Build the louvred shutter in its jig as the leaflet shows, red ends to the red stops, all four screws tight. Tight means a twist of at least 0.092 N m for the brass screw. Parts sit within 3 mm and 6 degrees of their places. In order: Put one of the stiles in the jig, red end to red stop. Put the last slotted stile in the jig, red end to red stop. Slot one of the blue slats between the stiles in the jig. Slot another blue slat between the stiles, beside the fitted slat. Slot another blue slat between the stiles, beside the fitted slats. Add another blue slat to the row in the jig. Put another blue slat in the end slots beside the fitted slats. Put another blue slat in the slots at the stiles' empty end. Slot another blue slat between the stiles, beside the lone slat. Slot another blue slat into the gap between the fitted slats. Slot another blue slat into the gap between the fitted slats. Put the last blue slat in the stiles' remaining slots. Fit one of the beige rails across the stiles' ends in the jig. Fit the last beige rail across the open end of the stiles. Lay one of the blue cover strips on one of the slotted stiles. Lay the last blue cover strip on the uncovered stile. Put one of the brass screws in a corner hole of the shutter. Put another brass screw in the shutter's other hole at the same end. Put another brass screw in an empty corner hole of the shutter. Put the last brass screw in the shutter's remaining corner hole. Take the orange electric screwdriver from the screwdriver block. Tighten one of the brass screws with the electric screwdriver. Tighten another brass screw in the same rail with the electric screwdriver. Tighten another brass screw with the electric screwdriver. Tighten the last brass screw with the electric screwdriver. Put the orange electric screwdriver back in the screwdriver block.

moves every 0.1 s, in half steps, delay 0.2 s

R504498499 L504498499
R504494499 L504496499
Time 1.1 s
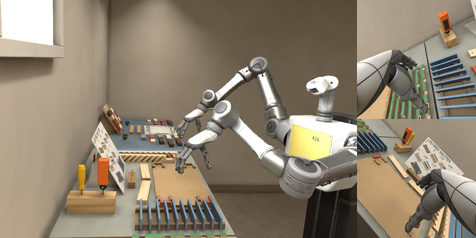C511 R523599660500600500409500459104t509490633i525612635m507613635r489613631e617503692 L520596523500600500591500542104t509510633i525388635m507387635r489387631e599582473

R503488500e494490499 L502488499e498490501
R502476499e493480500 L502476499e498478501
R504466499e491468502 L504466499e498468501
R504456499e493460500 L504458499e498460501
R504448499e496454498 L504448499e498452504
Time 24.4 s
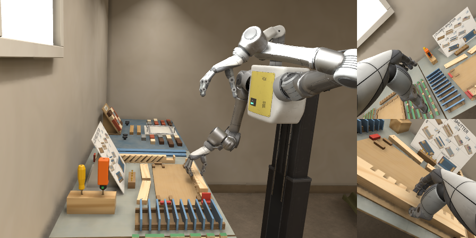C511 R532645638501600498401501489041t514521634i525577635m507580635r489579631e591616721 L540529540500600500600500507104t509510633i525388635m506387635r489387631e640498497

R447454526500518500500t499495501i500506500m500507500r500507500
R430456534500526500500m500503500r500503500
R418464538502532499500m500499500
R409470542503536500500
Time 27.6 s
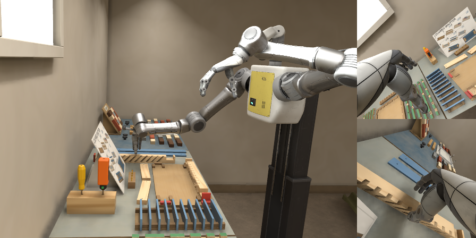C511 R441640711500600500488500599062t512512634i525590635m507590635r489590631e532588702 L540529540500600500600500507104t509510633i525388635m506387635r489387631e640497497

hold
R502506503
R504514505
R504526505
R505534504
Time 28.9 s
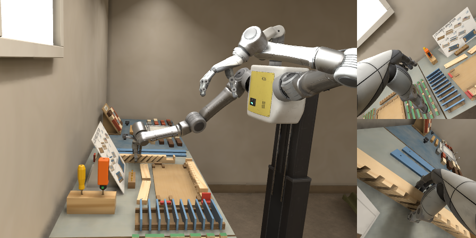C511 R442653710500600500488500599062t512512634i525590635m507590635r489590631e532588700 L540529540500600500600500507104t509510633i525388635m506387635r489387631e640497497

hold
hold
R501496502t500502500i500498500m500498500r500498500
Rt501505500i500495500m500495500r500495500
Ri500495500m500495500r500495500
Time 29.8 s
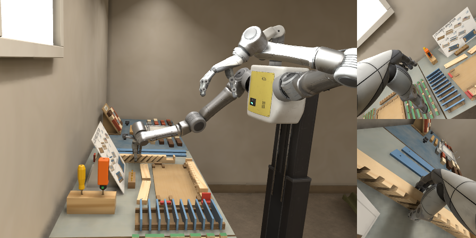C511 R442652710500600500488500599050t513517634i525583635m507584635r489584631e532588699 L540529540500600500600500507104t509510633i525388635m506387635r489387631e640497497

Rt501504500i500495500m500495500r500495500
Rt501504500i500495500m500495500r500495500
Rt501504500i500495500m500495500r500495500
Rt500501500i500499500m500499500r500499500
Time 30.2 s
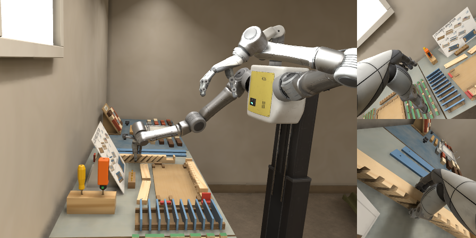C511 R442652711500600500488500599039t514522634i525577635m507577635r489577631e532588699 L540529540500600500600500507104t509510633i525388635m506387635r489387631e640497497

Rt501516497i499492498m500496499r500498499
R501494502t503532490i498484495m500492497r500496499
R502486503t505542484i498478492m499488495r500494499
R504470505t504540484e501500514
R507456510500498500500t504541484i498475492m500486495r500494498
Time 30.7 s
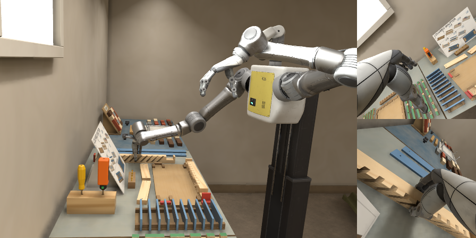C511 R442652711500600500488500599034t514525634i524575635m507576635r489576631e532588699 L540529540500600500600500507104t509510633i525388635m506387635r489387631e640497497

R519440515500494500500t504541484r500493498
R536432523500490500500t504541484
R555432528500488500500t504541484i498476492r500494499
R568434533500484500500t504541484
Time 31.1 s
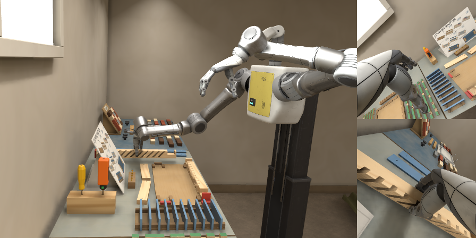C511 R445641713500600500485500599034t514525634i524574635m507575635r488575631e536593707 L540529540500600500600500507104t509510633i525388635m506387635r489387631e640497497

R581438539500482500500t504541484
R589438543499480498500t504541484
R589442540500478497500t504541484e566528563
R583446529502476499500t504541484e560522558
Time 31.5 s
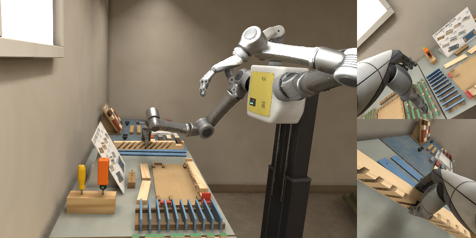C511 R460629720499600500473500596034t514525634i525574635m507575635r488575631e551602718 L540529541500600500600500507104t509510633i525388635m506387635r489387631e640497497

R574458504500474497500t504541484e552518541
R564470478500472497500t504541484e544516524
R548486448499470498500t504541484r500493498e535512506
R537500423499466498500t504541484e527514492
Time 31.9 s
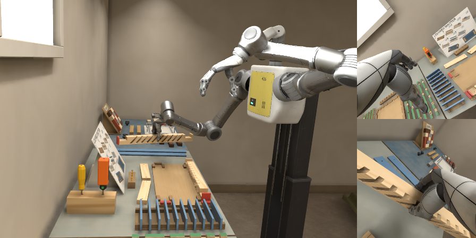C511 R475620722499600501456499590034t514525634i525574635m507575635r488575631e562606727 L540528541500600500600500507104t509510633i525388635m506387635r489387631e640498497

R527508404499462498500t504541484e517512479
R524512393500462500500t504541484e512512476
R520510391500462500500t504541484e506508472
R521510393499462498500t504541484r500494499e502506473
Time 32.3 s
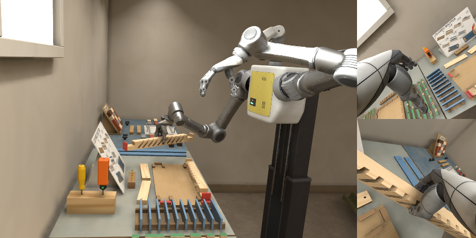C511 R481622703499600501435499576034t514525634i525574635m507575635r488575631e567609725 L540529540500600500600500507104t509510633i525388635m506387635r489387631e640498497

R517510398499462498500t504542483e499504476
R516516397497460500500t504541484e499504476
R511518400497460500500t504541484e497504477
R510520404497462500500t504541484m499487496r500493498e494500479
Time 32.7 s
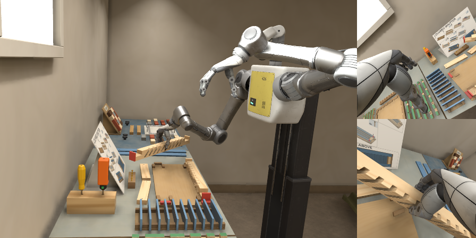C511 R484624684500600501419499558034t514525634i525574635m507575635r488575632e568610721 L540529540500600500600500507104t509510633i525388635m506387635r489387631e640498497

R508522405497462500500t504541483e490498480
R506524410498462501500t504541483e488498481
R504524411498460501500t504541483e485498481
R504526411497462500500t504541483e483496481
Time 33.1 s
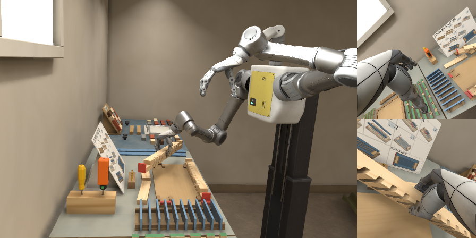C511 R486630662500600501405499531034t514525634i525574635m507575635r488575631e566610716 L540529540500600500600500507104t509510633i525388635m506387635r489387631e640498497

R504524411497462500500t504541484
R501522413497462500500t504541484
R502522420498466501500t504541484
R502522433498472501500t504541483
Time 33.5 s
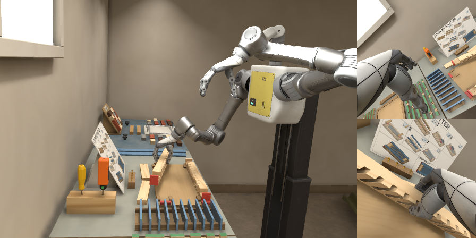C511 R487636644500600501400500505034t514525634i525574635m507575635r488575631e563609711 L540529540500600500600500507104t509510633i525388635m506387635r489387631e640498497

R502522453498480501500t504541483
R500522470497486500500t503541483
R500520487497492500500t503541484
R503516498t503541484
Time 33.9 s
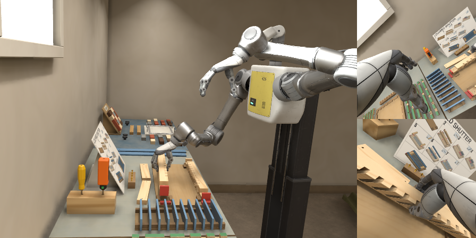C511 R487641633500600501401500489034t514525634i525574635m507575635r488575631e561608707 L540529540500600500600500507104t509510633i525388635m506387635r489387631e640498497

R502510503t503541484
R501506502t503541484
Rt503541484
R501498502t503541484r501493498
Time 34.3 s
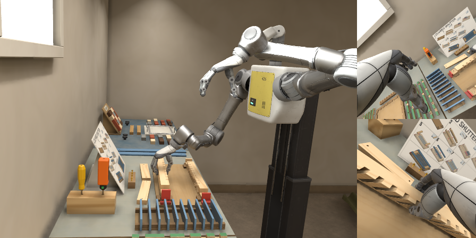C511 R487645632500600500401500488034t514525634i525574635m507575635r488575631e561609708 L540529540500600500600500507104t509510633i525388635m506387635r489387631e640498497

Rt503541484
Rt503541484
Rt503541484
R501498504498500501500t503541484
R499500506497500500500t503541484
R499504506t503541484e495496506
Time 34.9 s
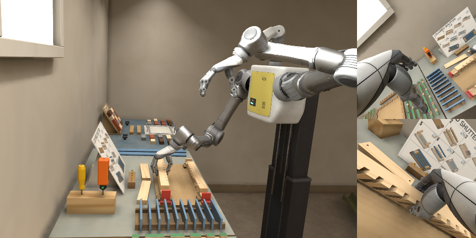C511 R487645632500600500401500488034t514525634i525574635m507575635r489575631e562609708 L540529540500600500600500507104t509510633i525388635m506387635r489387631e640498497

R500506503t503541484
R500506503498498501500t503541484
R501506502t503541484
R501506504t503541484r500494498
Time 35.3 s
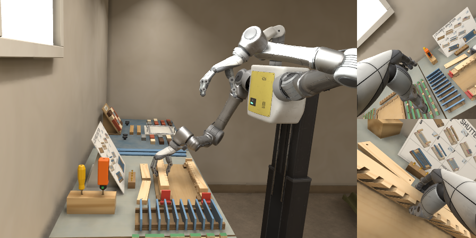C511 R486647632500600499401500488034t514525634i525574635m507575635r489575631e562608709 L540529540500600500600500507104t509510633i525388635m506387635r489387631e640498497

R502506503t503541484
R502506503t503541484m499487495
Rt503541484
Rt503541484
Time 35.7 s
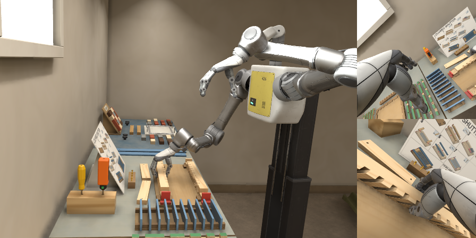C511 R486649632500600498401500487034t514525634i525574635m507575635r489575631e562609709 L540529540500600500600500507104t509510633i525388635m506387635r489387631e640497497

Rt503541484
Rt503541484
R501498502t501524494i499487497m500493498r500497499
R501500502t500502500i500499500m500499500r500499500
Rt500499500i500501500m500501500r500501500
hold
R501496502i500501500m500501500r500501500
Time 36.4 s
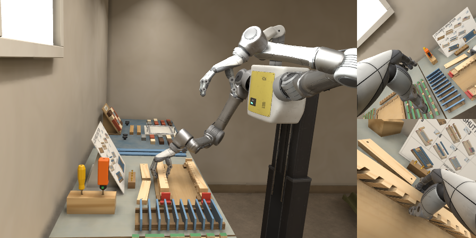C511 R486649632500600498401499487037t514522634i525576636m506576636r489576631e562609709 L540529540500600500600500507104t509510633i525388635m506387635r489387631e640498497

R501484502t500500499m500501500r500501500
R501468502t500497500i500504500m500504500r500504500
R501452502t499493500i500507500m500507500r500508500
R500442503t499492500i500510500m500509500r500510500
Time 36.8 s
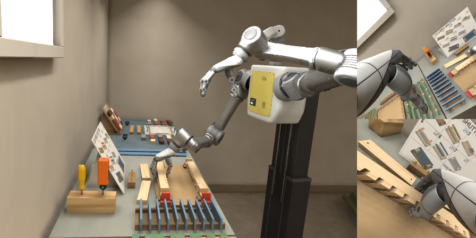C511 R486646632500600498401500487041t514521634i525578636m506578636r489578631e562608709 L540529540500600500600500507104t509510633i525388635m506387635r489387631e640498497

R498440504t499492500i500510500m500510500r500511500
R498446504t499496500r500507500e478490497
R501460504i500502500m500502500r500502500
R502474503
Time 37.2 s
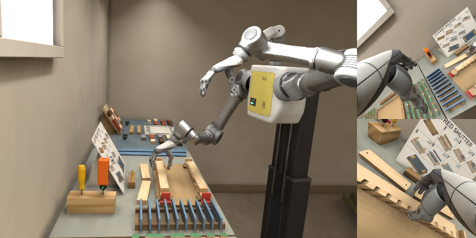C511 R486635632500600498401499487062t512512634i525590636m506590636r489591631e559607708 L540529540500600500600500507104t509510633i525388635m506387635r489387631e640498497

hold
R503494500
hold
hold
